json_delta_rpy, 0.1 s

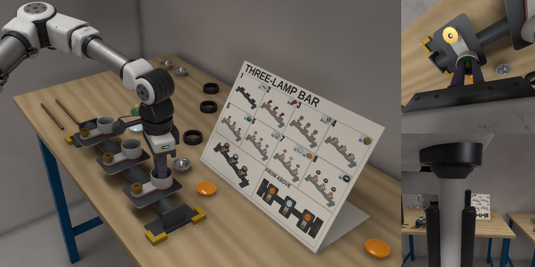R 626 -111 92, -1 0 -100, 27 96 -1, 17. Base. Camera 232 -810 711, 50 68 -54, 80 -59 -1

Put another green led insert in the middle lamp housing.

{"arm": {"position": {"x": 0.0, "y": -0.1, "z": 4.3}, "rotation": {"roll": 0.0, "pitch": 0.0, "yaw": 0.3}}}
